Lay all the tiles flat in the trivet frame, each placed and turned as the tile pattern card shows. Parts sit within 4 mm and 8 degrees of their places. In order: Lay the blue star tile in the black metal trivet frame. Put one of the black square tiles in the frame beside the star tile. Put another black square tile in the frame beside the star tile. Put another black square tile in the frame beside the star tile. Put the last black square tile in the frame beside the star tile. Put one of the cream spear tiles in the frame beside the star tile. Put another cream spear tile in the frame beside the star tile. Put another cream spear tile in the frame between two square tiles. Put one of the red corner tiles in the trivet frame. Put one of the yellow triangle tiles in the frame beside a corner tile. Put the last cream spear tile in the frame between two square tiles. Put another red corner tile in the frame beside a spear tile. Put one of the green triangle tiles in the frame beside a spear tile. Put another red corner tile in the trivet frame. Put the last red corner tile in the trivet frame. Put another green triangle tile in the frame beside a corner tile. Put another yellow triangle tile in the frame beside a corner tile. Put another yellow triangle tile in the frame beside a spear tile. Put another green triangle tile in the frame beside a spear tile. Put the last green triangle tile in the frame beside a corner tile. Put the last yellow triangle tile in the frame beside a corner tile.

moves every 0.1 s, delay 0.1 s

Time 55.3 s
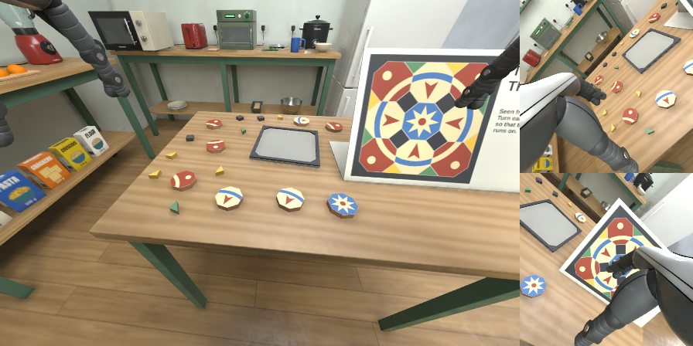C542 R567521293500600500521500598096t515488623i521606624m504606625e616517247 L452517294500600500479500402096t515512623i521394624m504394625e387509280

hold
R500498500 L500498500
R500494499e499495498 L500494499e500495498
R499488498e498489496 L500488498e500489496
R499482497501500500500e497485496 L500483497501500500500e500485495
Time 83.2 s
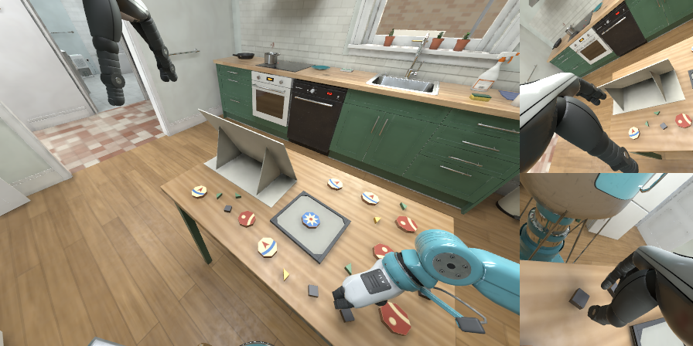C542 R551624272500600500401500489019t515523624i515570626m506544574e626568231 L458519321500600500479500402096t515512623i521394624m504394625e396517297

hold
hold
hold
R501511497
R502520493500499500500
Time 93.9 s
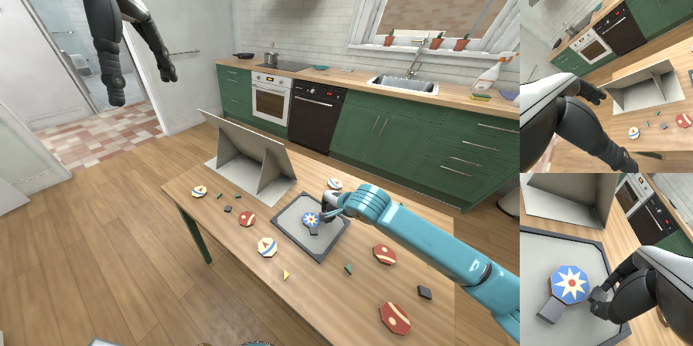C542 R556626334500600500505500600010t515530624i515563625m507545563e605584256 L458519321500600500479500402096t515512623i521394624m504394625e396517297

hold
R500502499500499500500
R501504499
R501506499t500510498i502489497m500500499
R500506500
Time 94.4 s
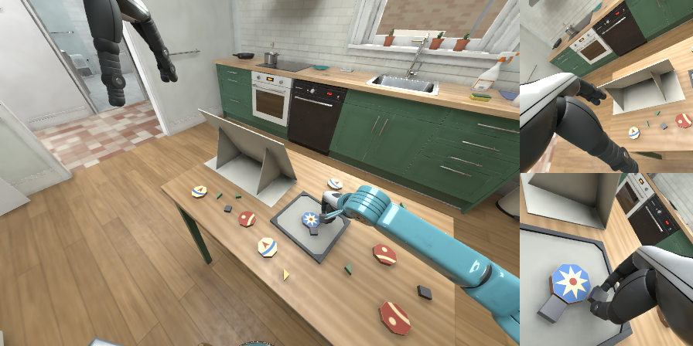C542 R556627334500600500504500600010t515530624i515563625m507545563e605585255 L458519321500600500479500402096t515512623i521394624m504394625e396517297

R499505500
R498505500
R499505500
R500505501
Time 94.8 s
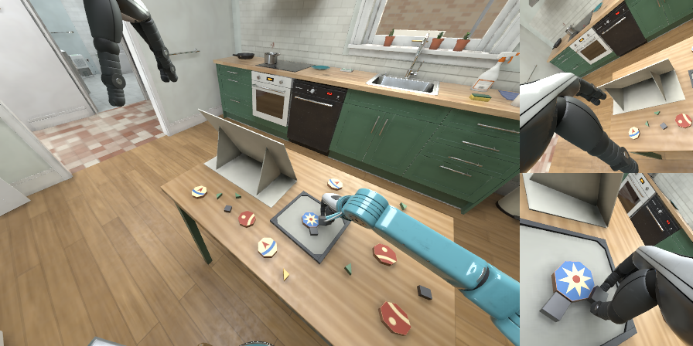C542 R555629334500600500504500600010t515529624i516563625m507545563e604586255 L458519321500600500479500402096t515512623i521394624m504394625e396517297

hold
R500501500
hold
hold
hold
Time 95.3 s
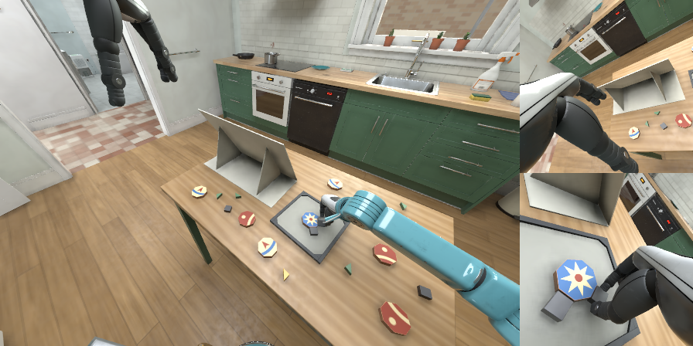C542 R555630334500600500504500600010t515529624i516563625m507545563e604586255 L458519321500600500479500402096t515512623i521394624m504394625e396517297

Re497506498
Re491515494
Re486521491
Re483522490
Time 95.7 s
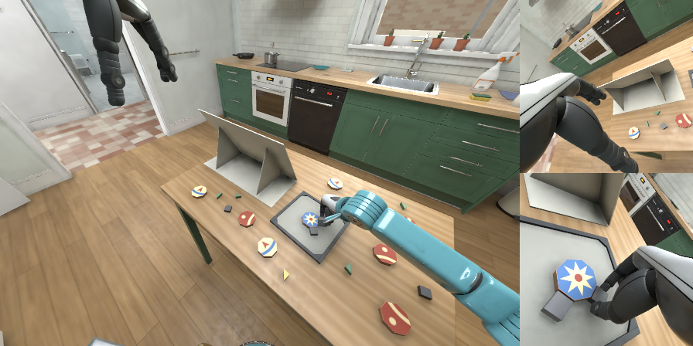C542 R555630334500600500504500600010t514529624i516563625m507545563e603589254 L458519321500600500479500402096t515512623i521394624m504394625e396517296

Re481522491
R500501500500500500500e483518492
Re490510496
R500500500
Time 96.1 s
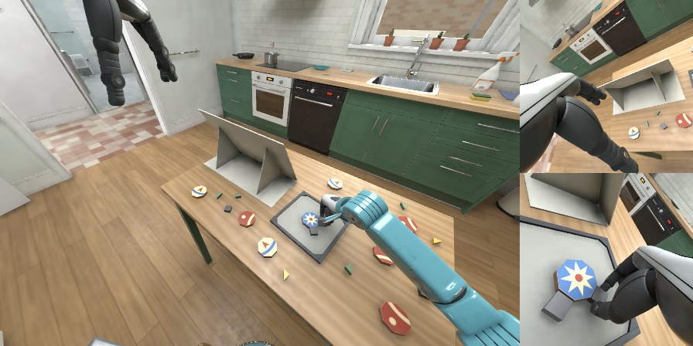C542 R556630334500600500504500600010t514529624i516563625m507545563e595598250 L458519321500600500479500402096t515512623i521394624m504394625e396517296

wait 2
Rt501506499i501494499
R500499500t500501500i500499500
Rt500499500i500501500
R500499500t500498500i500501500
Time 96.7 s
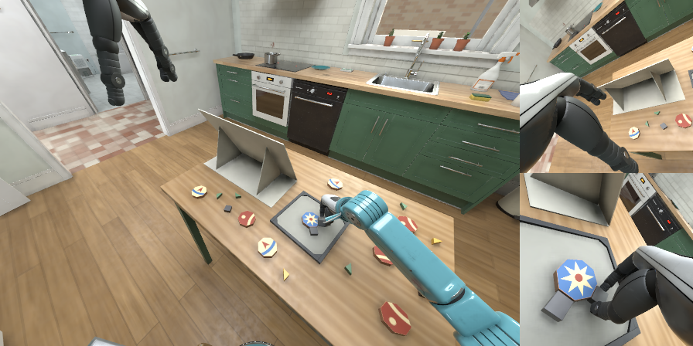C542 R555630334500600500504500600011t514528625i516564626m507545563e595598250 L458519321500600500479500402096t515512623i521394624m504394625e396517296

R500497500t500498500i500502500
R500493500t500498500i500502500
R500486500t500496500i500505500m500499504
R502481498t501500500i500501500m500498507
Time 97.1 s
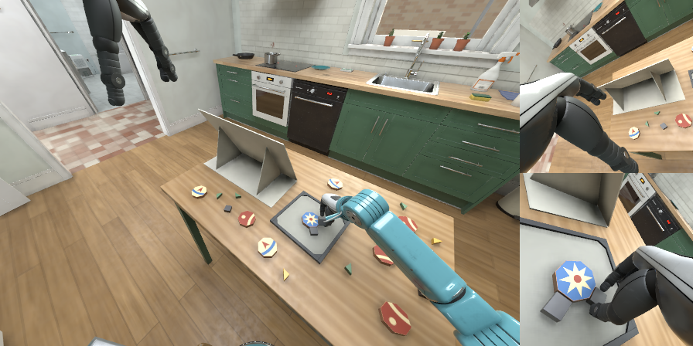C542 R555628334500600500504500600015t514526625i516566626m507545563e595597251 L458519321500600500479500402096t515512623i521394624m504394625e396517296

R509482491499501500500t501498500i500503500m499499508
R517487483499503500500m499500506
R528491473500506500500m500500502
R536493465500508500500m500500502
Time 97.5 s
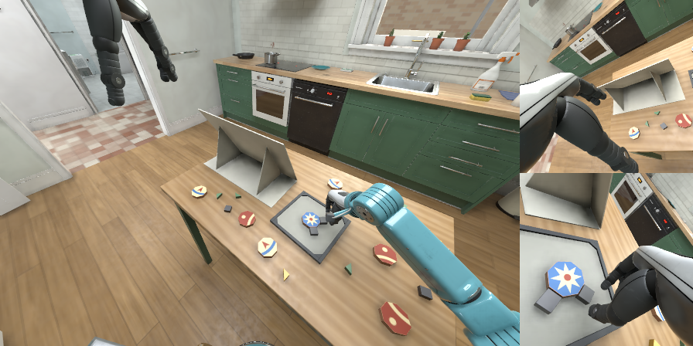C542 R560621328500600500507500600018t515524625i516570626m506543571e601596246 L458519321500600500479500402096t515512623i521394624m504394625e396517296

R541495459500509500500m500500502
R544497456499510500500
R544499456499510500500m500501502
R544501456499510500500
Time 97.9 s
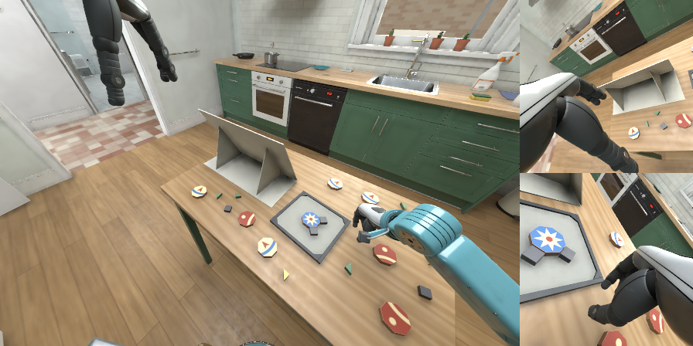C542 R578619311500600500520500598018t515524625i516570626m506543573e614591225 L458519321500600500479500402096t515512623i521394624m504394625e396517296

R544503456499510500500m500500501
R542504458500510500500
R534505466500508500500e521453460
R525505475499506499500e519451476
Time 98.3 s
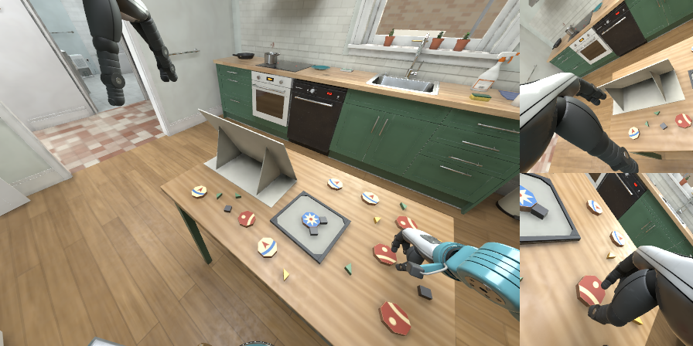C542 R595620292499600501534500594018t515524625i516570626m506543574e625574203 L458519321500600500479500402096t515512623i521394624m504394625e396517297

R521505479499505500500e513457482
R519504480500504500500e504474477
R519506480500504500500
R518508481499504499500
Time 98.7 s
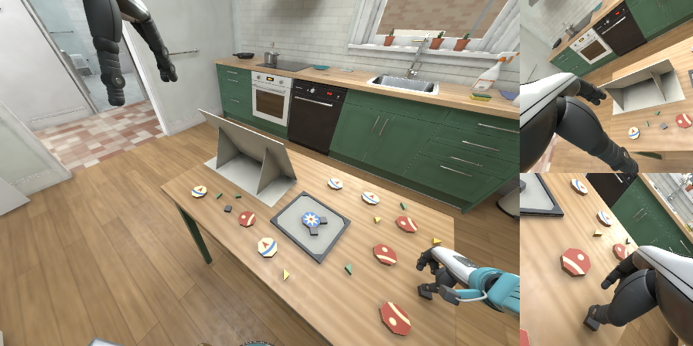C542 R604622283499600501540500592018t515524625i516570626m506543574e627563194 L458519321500600500479500402096t515512623i521394624m504394625e396517296

R513508487499503499500
R507506493
R503503497500501500500
hold
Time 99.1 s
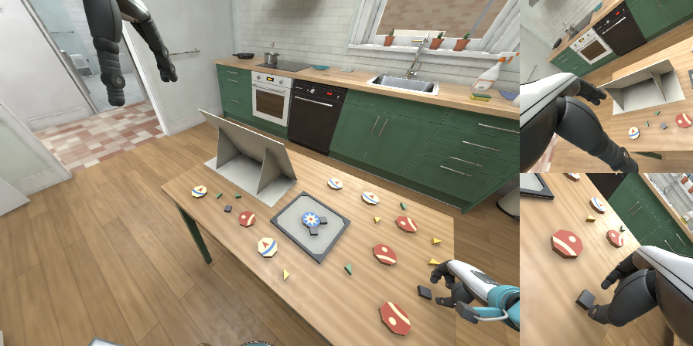C542 R608625278500600500543500590018t515524625i516570626m506543574e624565188 L458519321500600500479500402096t515512623i521394624m504394625e396517296

hold
R497510503
R495519505500501500500e504502513
R496518504e503502511
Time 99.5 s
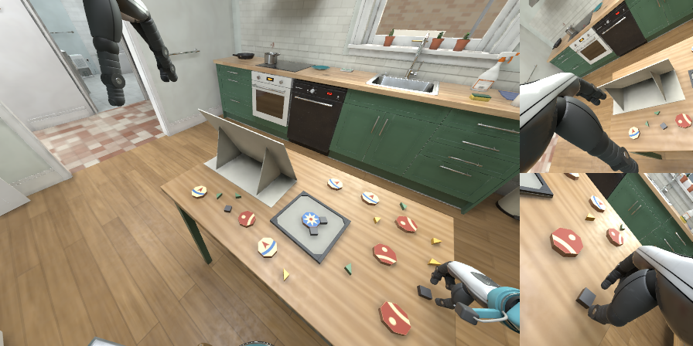C542 R608628279500600500544500590018t515524625i516570626m506543574e625566191 L458519321500600500479500402096t515512623i521394624m504394625e396517297

R498511501t500504500i500495500
R499506499t500506500i500493500
R500503500i500493500
Rt500505500i500493500
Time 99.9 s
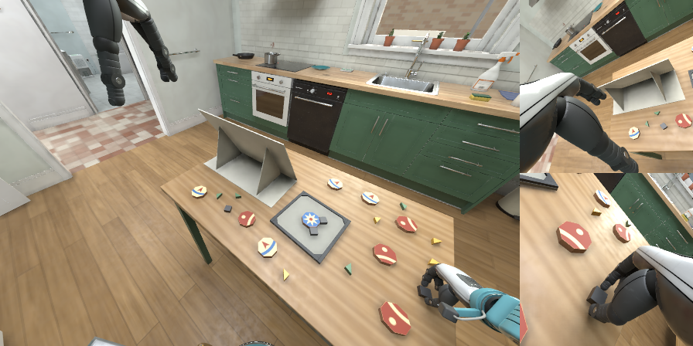C542 R607632280500600500545500590012t515528625i516565626m506543574e625567192 L458519321500600500479500402096t515512623i521394624m504394625e396517297

R500501500t500501499i500497499
Rt500506498i500494498m500500499
Rt501510497i501490496m500500497
R500500500t501512497i502489497
R500497500m500500497
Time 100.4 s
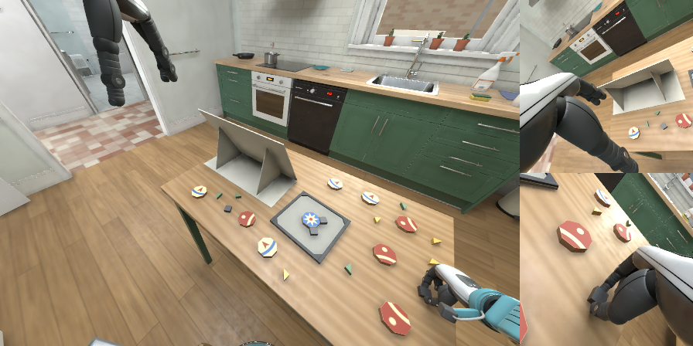C542 R607633280500600500545500590009t515529624i515562625m506544572e625567192 L458519321500600500479500402096t515512623i521394624m504394625e396517296

R500493500m500500497
R500487500m500500497
R498482501
R492483508m500500497
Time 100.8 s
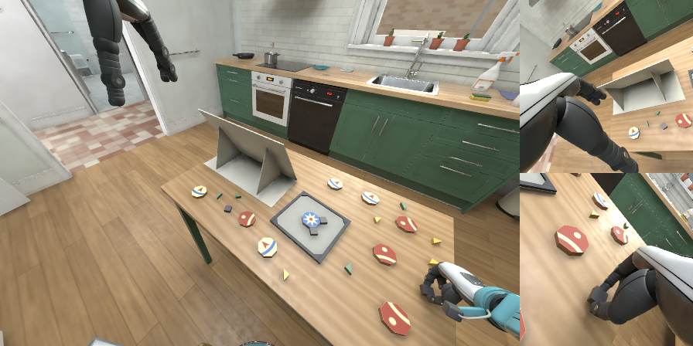C542 R607628280500600500545500589009t515529624i516563626m507544569e625565192 L458519321500600500479500402096t515512623i521394624m504394625e396517297

R485486515500499500500
R482490519500498500500m500500497e503510525
R480493520500498500500e492534520
R477495521500497500500m500500497e485545521
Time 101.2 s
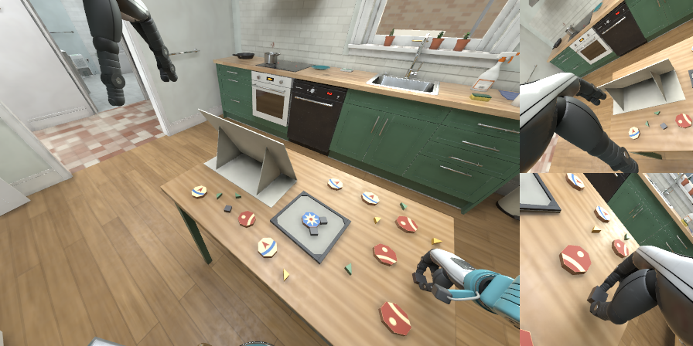C542 R600623287500600500543500590009t515529624i516563626m507544566e626570201 L458519321500600500479500402096t515512623i521394624m504394625e396516296

R471495526500497500500
R465494534500496500500
R460494539500496500500m500501499
R458496540500495500500
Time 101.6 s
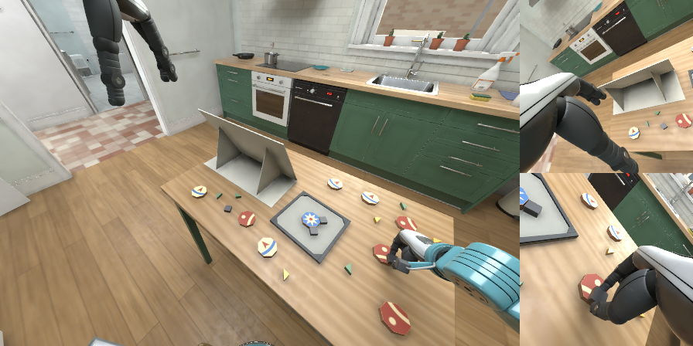C542 R586621301500600499538501592009t515529624i516563626m507544563e616589218 L458519321500600500479500402096t515512623i521394624m504394625e396517296

R460498539501495500500
R462500537501496500500
R468502530501497501500
R476503522
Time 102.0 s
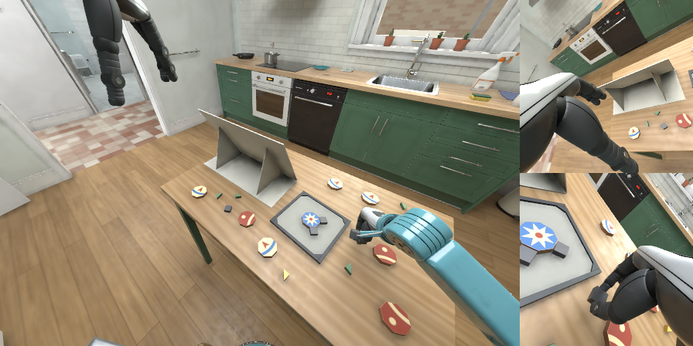C542 R570621316500600500532500595010t515529624i516563626m507545563e604597237 L458519321500600500479500402096t515512623i521394624m504394625e396517296

R485504514501499500500
R492504508500499500500
R497503503
R499501501
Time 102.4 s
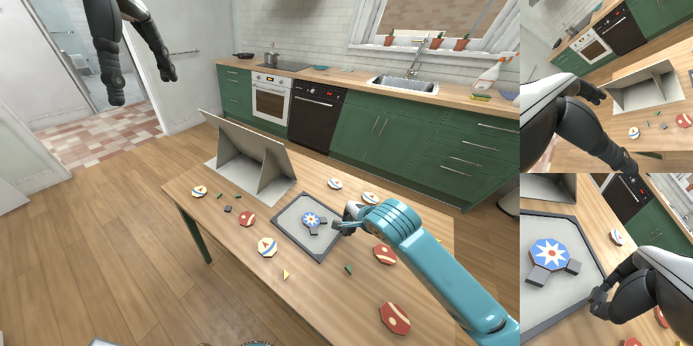C542 R566622320500600500531500595010t515529624i516563626m507545563e600598242 L458519321500600500479500402096t515512623i521394624m504394625e396517296

hold
hold
hold
B499500507
B499499521
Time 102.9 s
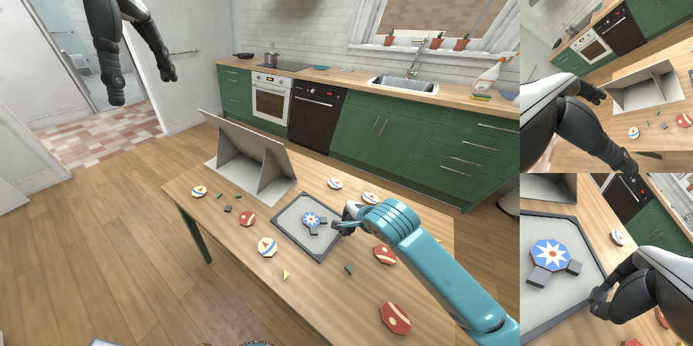C542 R566623320500600500531500595010t515529624i516563626m507545563e600599242 L458519321500600500479500402096t515512623i521394624m504394625e395517296

B499499538
B498499552
B498499559
B498499559
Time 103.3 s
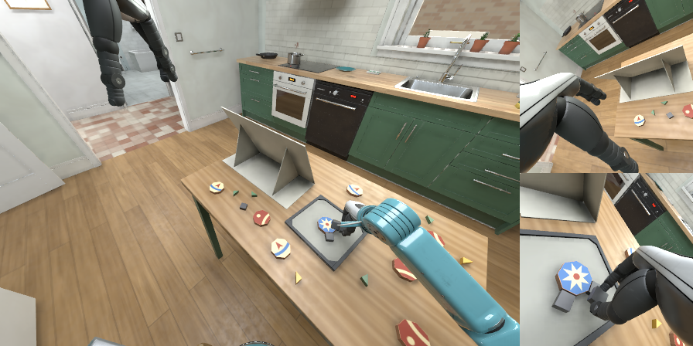C542 R566622320500600500531500595010t515529624i516563626m507545563e600599242 L458519321500600500479500402096t515512623i521394624m504394625e396517296

B499499552
B499499539
B499499521
hold
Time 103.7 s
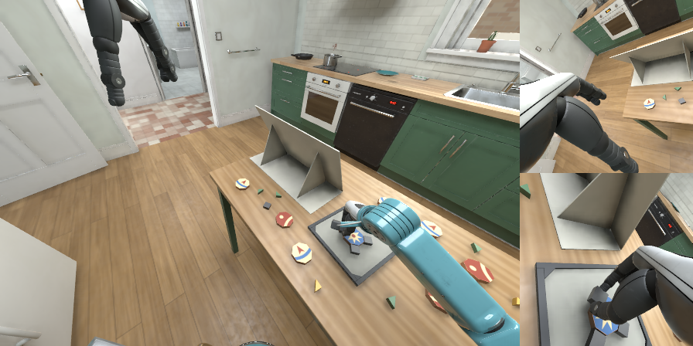C542 R566622320500600500531500595010t515529624i516563626m507545563e600599242 L458519321500600500479500402096t515512623i521394624m504394625e396517296

hold
hold
hold
hold
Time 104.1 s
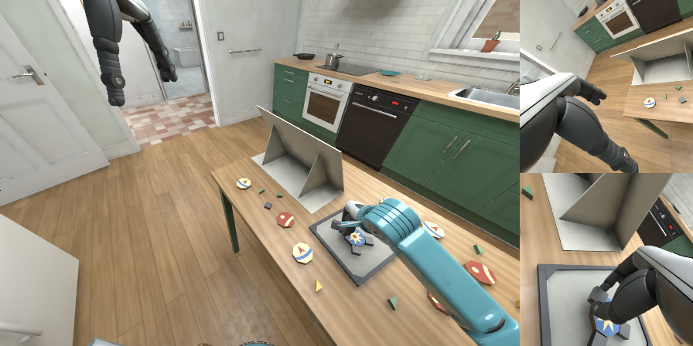C542 R566622320500600500531500595010t515529624i516563626m507545563e600599242 L458519321500600500479500402096t515512623i521394624m504394625e396517296

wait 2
R500501500
R500503500
R499505500
R499506500
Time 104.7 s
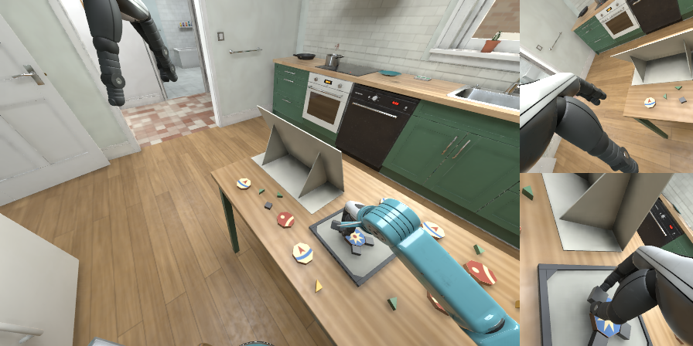C542 R566623320500600500531500595010t515529624i516563626m507545563e600599241 L458519321500600500479500402096t515512623i521394624m504394625e396517297

R499506501
R499506501
R499506500
R500506500t502510498
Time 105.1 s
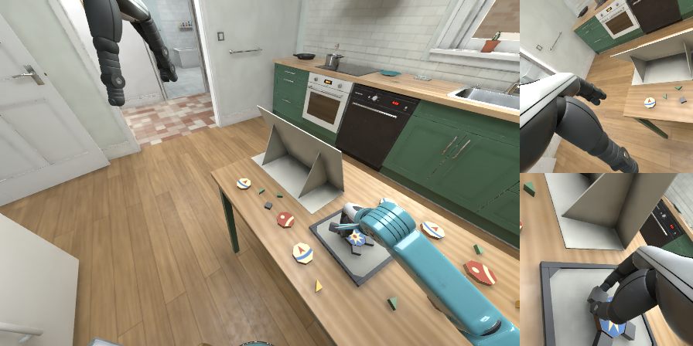C542 R565626321500600500531500595010t515529624i516563626m507545563e599600241 L458519321500600500479500402096t515512623i521394624m504394625e396517296

R500505500
R501505500
R501505500
R501505500
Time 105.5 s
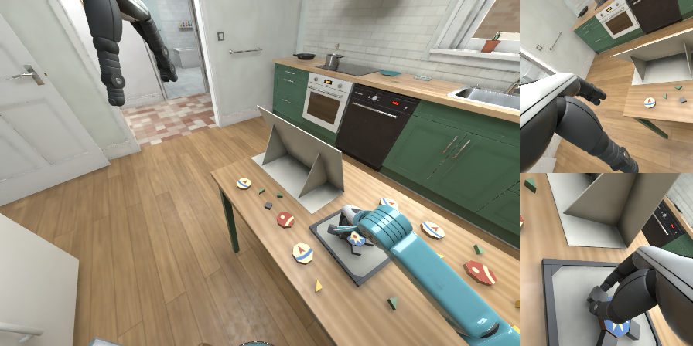C542 R566628321500600500531500595010t516529624i516563626m507545563e599600240 L458519321500600500479500402096t515512623i521394624m504394625e396517296

R500505500
R500505500
hold
hold
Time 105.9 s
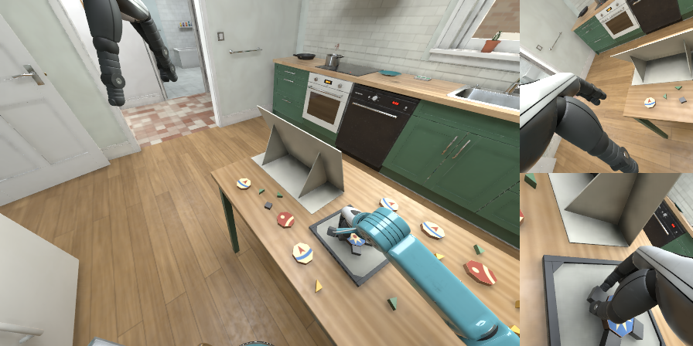C542 R566630321500600500531500595010t516529624i516563626m507545563e599601239 L458519321500600500479500402096t515512623i521394624m504394625e396517296

hold
R500499500t500505499i500495499
Rt500501500i500499500
Rt500499500i500501500
R500499500t500498500i500501500
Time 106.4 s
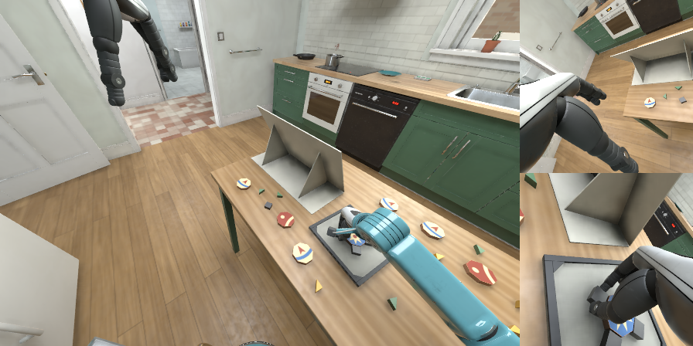C542 R566630321500600500531500595011t516528625i516564626m507545563e599600239 L458519321500600500479500402096t515512623i521394624m504394625e396517296

R500497500t500498500i500502500
R500493500t500497500i500503500
R500487500t500496500i500506500m500499504
R498482501t500500499i500501500m500498507
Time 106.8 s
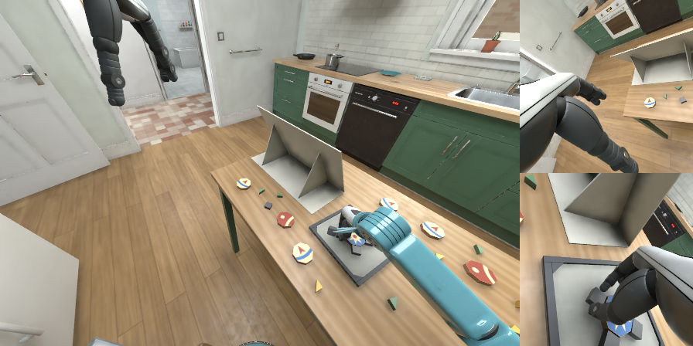C542 R566628321500600500531500595016t516525625i516567626m507545563e599600240 L458519321500600500479500402096t515512623i521394624m504394625e396517296

R490482506500501500500t500499500i500503500m500498507
R480486512500502500500i500502499m500500506
R467491518500503500500
R456493523500504499500m500500502
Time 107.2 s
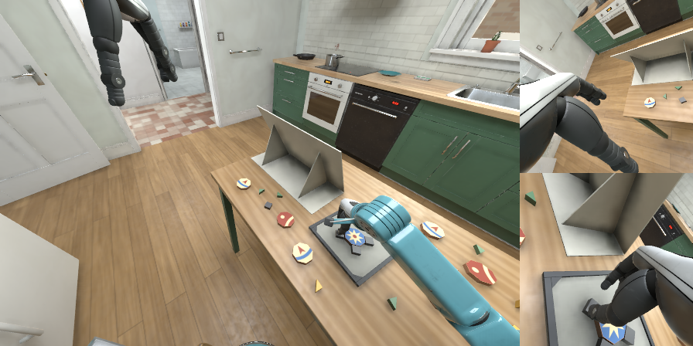C542 R560621324499600500533500594018t516524625i516570625m507543572e592600249 L458519321500600500479500402096t515512623i521394624m504394625e396517297

R449495527500505499500m500501502
R446497528500505500500e453493536
R446500528500505500500e453489532
R446502528501504500500
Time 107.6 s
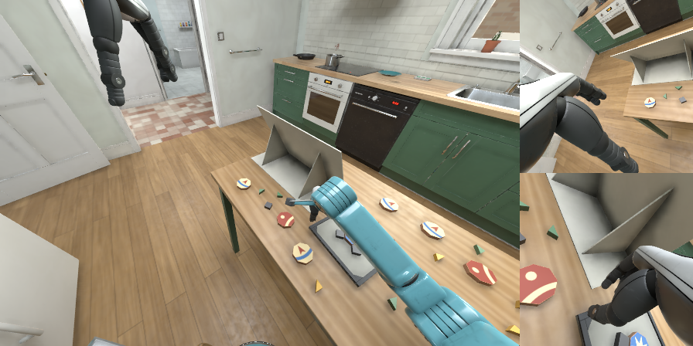C542 R538620336500600499540501592019t515523625i516571625m507544574e573597265 L458519321500600500479500402096t515512623i521394624m504394625e396516296

R447505527501504500500e454482525
R451508525500504500500e463475526
R461508521501503501500e472475522
R472508516501502501500e479480514
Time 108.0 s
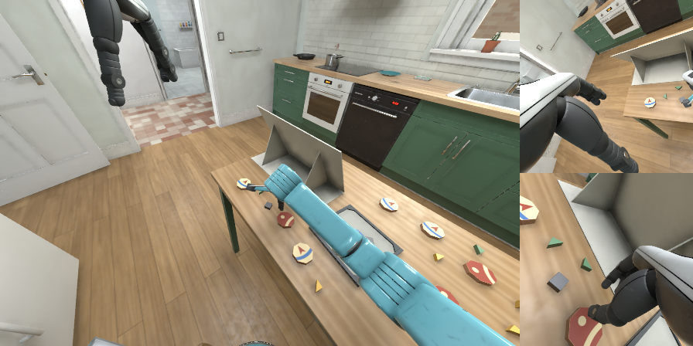C542 R517622347501600499545501589019t515523625i516571625m507544574e556588276 L458519321500600500479500402096t515512623i521394624m504394625e396517297

R483508509e487487508
R491507505501501501500e494493504
hold
hold
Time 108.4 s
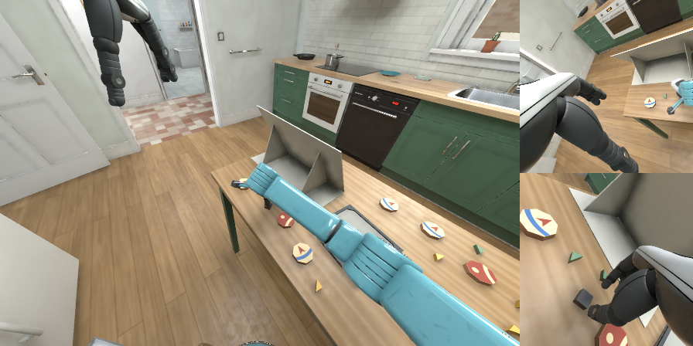C542 R511625351500600500547500588019t515523625i516571625m507544574e552584278 L458519321500600500479500402096t515512623i521394624m504394625e396517297

R500500500500500500500
hold
hold
R497510502e498498501
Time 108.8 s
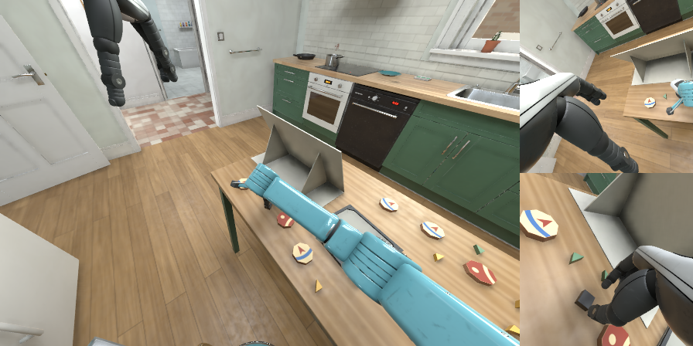C542 R511625351500600500547500588019t515523625i516571625m507544574e552584278 L458519321500600500479500402096t515512623i521394624m504394625e396517296

R495519503500501500500e495496502
R496518502e496497502
R498511500t500504499i500498500e500498502
R500506500t500506499i500496500e502498502
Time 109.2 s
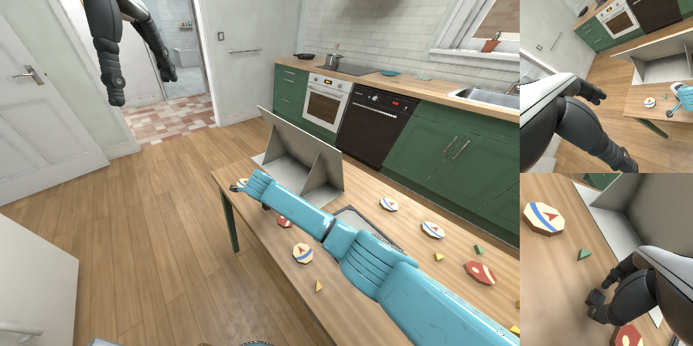C542 R509632352500600500548500588018t516524625i516571625m507544574e550582279 L458519321500600500479500402096t515512623i521394624m504394625e396517296

Rt500505500e502497502
R500501500i499496500
Rt499503500i499496500
Rt500504500i500496500
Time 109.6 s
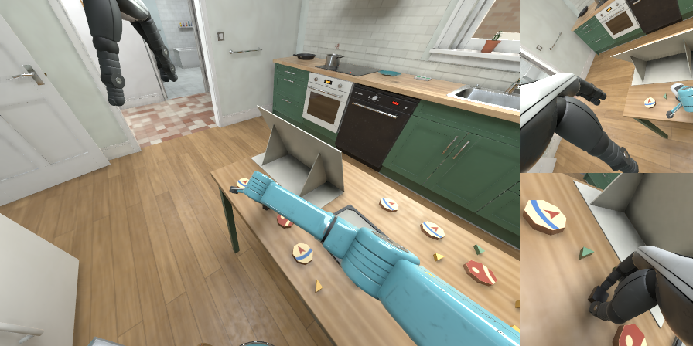C542 R509632352500600500548500588011t515529624i515566625m507544574e551582280 L458519321500600500479500402096t515512623i521394624m504394625e396517297

Rt500499500i500499500
R500497500t500503499i501496499
R500494500t500507498i501492498m500500497e504494504
R501487500t501511497i502490497e507488507
R502481499500499500500m500500497e512486509
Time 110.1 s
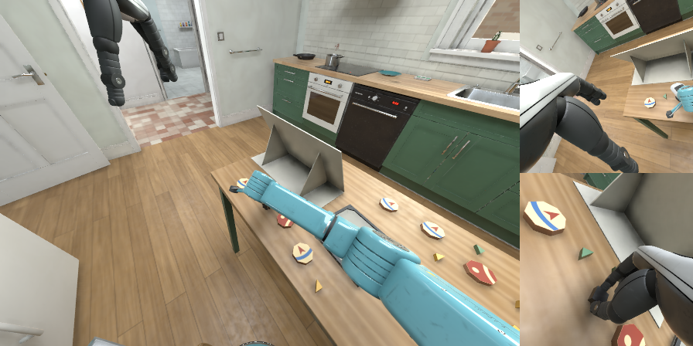C542 R509631352500600500548500588010t515530624i515565625m507544573e551581280 L458519321500600500479500402096t515512623i521394624m504394625e396517297

R509481493500493500500m500500497e527492505
R520484487499485500500i501491498m500500497e544502498
R533486479499475500500m500500497e564505490
R542489473499467500500m500500497e578503481
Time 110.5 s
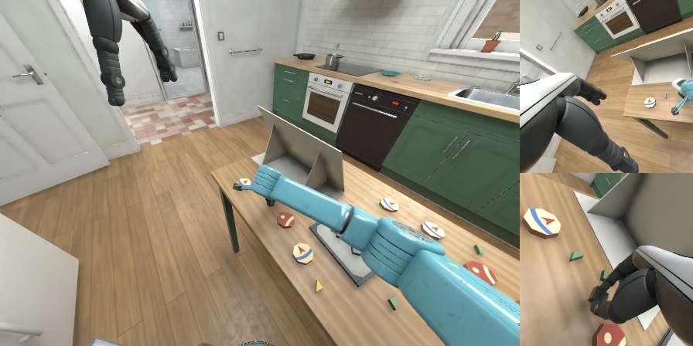C542 R515623348500600500534500594009t515530624i516564625m507544569e570579280 L458519321500600500479500402096t515512623i521394624m504394625e396517296

R550492470500461500500e584496472
R554494471500459501500m500500497e582489464
R556498474499458500500
R556500479499458500500m500500497
